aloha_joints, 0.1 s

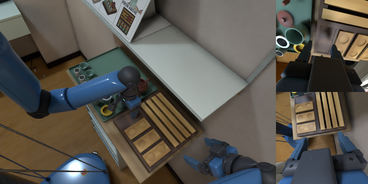R joints -2 36 62 40 -108 -99, 593 -60 164, -22 60 -77, 94 35 0, 94. L joints -4 -3 114 0 -111 25, 410 192 91, 0 -1 -100, 35 -94 1, 59. Torso joints 785. Base. Camera 314 -169 778, 19 53 -83, 96 -27 5
[-0.067, -0.044, 1.982, 0.006, -1.936, 0.431, 0.63, -0.039, 0.630, 1.084, 0.695, -1.882, -1.731, 1.00, 0.785, 0.000, 0.000, 0.000]

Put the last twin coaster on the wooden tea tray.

[0.082, -0.076, 2.037, 0.000, -1.963, 0.279, 0.63, -0.039, 0.630, 1.083, 0.694, -1.881, -1.732, 1.00, 0.785, 0.000, 0.000, 0.000]
